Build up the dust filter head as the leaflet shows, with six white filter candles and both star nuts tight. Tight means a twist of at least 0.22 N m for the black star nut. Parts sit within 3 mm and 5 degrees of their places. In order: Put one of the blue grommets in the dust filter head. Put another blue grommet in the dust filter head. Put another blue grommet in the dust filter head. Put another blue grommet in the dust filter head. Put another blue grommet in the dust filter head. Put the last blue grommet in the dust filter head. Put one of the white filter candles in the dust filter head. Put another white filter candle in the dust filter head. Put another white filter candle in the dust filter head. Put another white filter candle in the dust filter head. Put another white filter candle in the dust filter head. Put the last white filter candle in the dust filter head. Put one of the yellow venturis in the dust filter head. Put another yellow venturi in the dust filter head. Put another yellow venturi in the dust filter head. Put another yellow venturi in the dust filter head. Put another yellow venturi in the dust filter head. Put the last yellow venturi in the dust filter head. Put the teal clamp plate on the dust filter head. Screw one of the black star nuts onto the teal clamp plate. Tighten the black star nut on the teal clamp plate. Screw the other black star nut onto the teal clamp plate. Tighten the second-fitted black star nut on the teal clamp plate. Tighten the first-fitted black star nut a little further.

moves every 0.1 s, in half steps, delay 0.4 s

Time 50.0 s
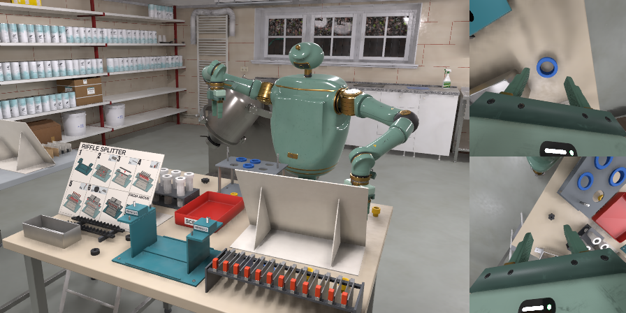C516 R479588722501600500539500408062e468546793 L613657590500600501547500412070e666576631

L500498500
hold
L500500500
L500512503
L500526503
L500532503
L500532503499500502500
L500524503
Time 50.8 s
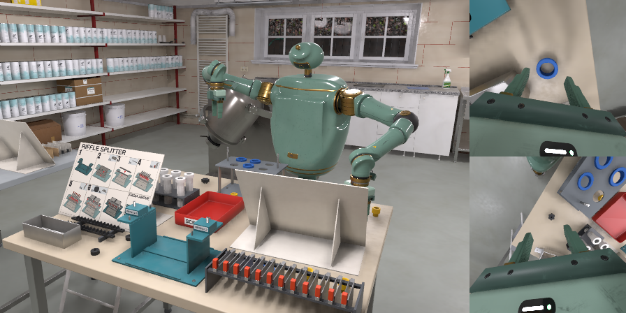C516 R479588722501600500539500408062e468546793 L613658590500600500547500412070e665576631

L502514501
L500506500
hold
hold
L500498503500500500495
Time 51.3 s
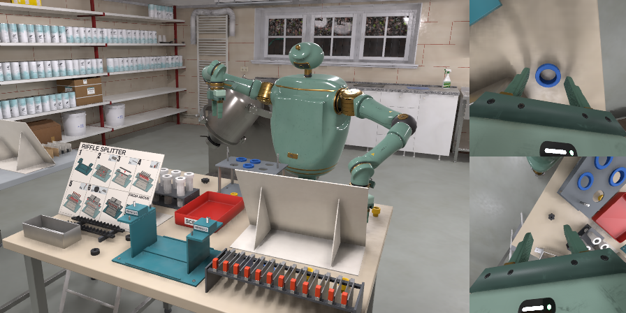C516 R479588722501600500539500408062e468546793 L613666591500600500547500412070e664579631

hold
L500500500500500500495
L501500498500500500495
L500500500500500500495
L502498501500500500495
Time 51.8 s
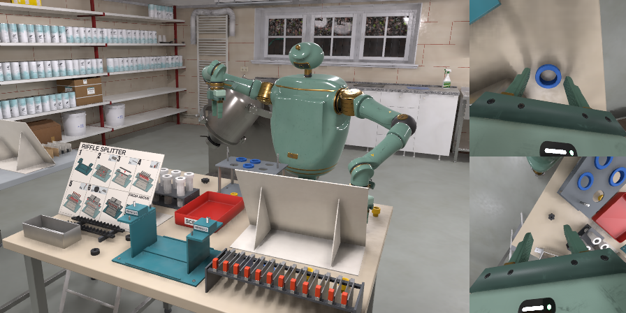C516 R479588722501600500539500408062e468546793 L613667591500600500547500412067e664579631

L502498501500500500495
L500498500500500500495
L499500502500500500495
L499500502500500500495
hold
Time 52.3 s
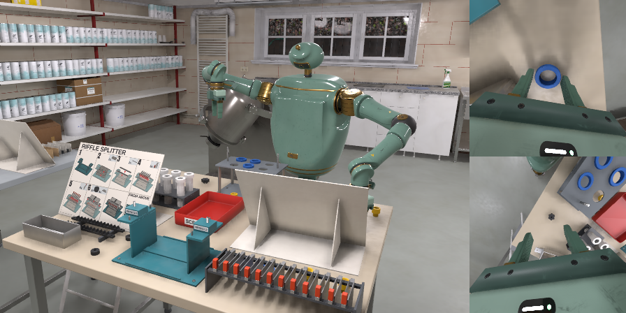C516 R479588722501600500539500408062e468546793 L613667590500600500547500412052e664579631

L500500500500500500495
hold
L500500500500500500504
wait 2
L502488501
L502476501
L500460500
L500444500
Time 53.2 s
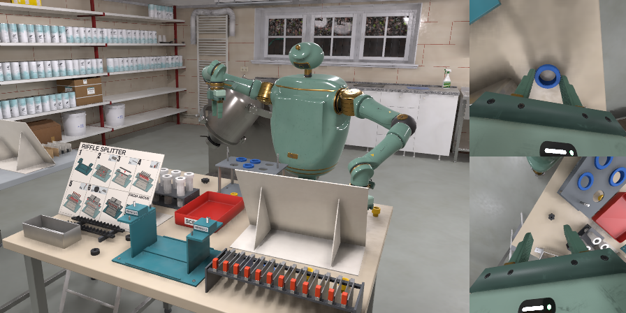C516 R479588722501600500539500408062e468546793 L613667591500600500547500412049e663579631

L502426501
L502412501
L503408500
L502410501e510470503
L497408503501498498500
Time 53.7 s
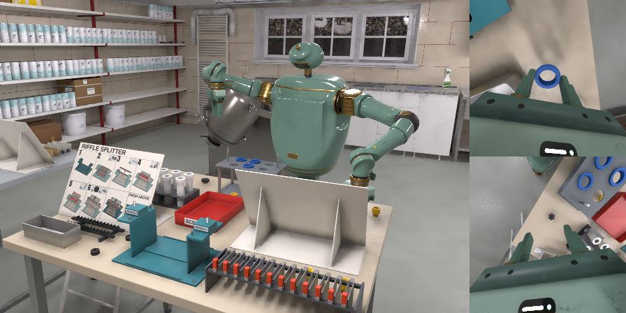C516 R479588722501600500539500408062e468546793 L613658590500600500547500412049e666576632

L492408506
L487412513500498500500
L481416523
L474424535501498498500
L466430544
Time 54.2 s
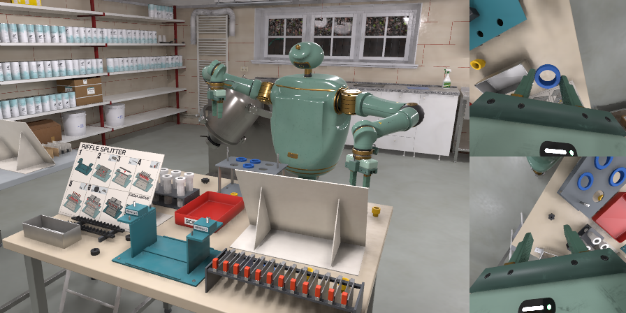C516 R479588722501600500539500408062e468545793 L612631591500600499548500412049e671569634

L455444554501498498500
L449458562
L447470568503498500500
Re501500498 L444482573e471478489
L442492574502498501500
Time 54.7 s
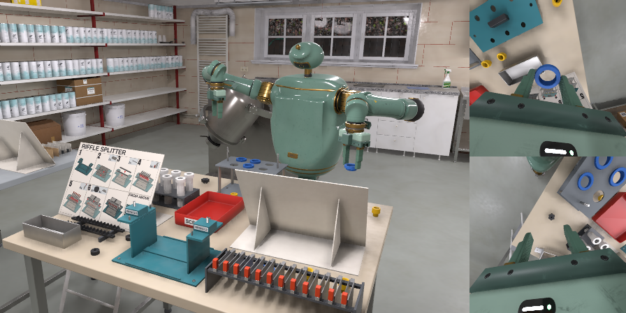C516 R479588722501600500539500408062e468545793 L605609600500600499549499413049e670563633

L440498572
L440500572
L440502572502498501500
L439502574
L442502574500498500500
